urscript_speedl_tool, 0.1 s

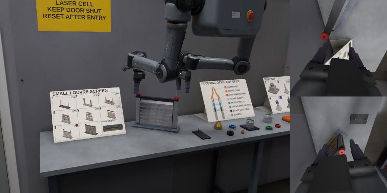R 246 377 1585, 4 100 3, 53 0 -85, 70. L -49 380 1565, -10 99 12, 3 12 -99, 70. Base. Camera 643, 1 26 97, 100 -2 0

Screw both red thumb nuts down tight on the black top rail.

speedl(in_tool([0.084, 0.001, 0.003, 0.02, 0.09, -0.74]), a=5) # right
rq_move(65) # right
speedl(in_tool([-0.028, 0.068, -0.003, 0.06, -0.07, -0.70]), a=5) # left
rq_move(64) # left
set_base([0.000, 0.000, 0.00])
